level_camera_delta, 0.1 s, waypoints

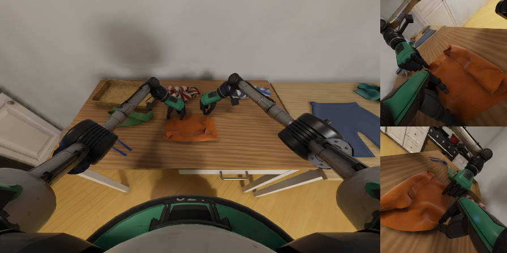R 82 521 460, -8 100 -1, -100 -8 0, 0, tips 14 36 125, 18 48 125, 6 45 63, -10 43 56, -22 42 51. L -62 542 445, 5 100 -1, -99 5 12, 49, tips 20 13 123, 21 -57 126, 6 -44 74, -10 -40 66, -21 -39 59. Base. Head 0 52. Camera 1376, 0 82 58, 100 0 0

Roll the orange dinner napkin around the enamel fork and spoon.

R500500500t502521492i502482492m500499501r500500500l500500500 L500502500500500500494t495491502i496502500m500500500r500500500l500500500 B500500500 E505497
